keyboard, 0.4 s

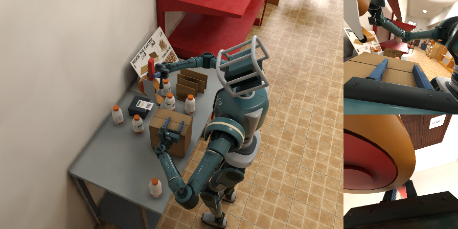R -114 1094 1139, -29 -54 -79, 94 0 -35, 22. L 6 1327 1023, 34 1 94, 94 0 -34, 66. Base. Camera 2432, -1 78 63, 100 1 0

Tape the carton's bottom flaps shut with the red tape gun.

R> a45 f11 s14 k2 l5 x21 L> d1 f1
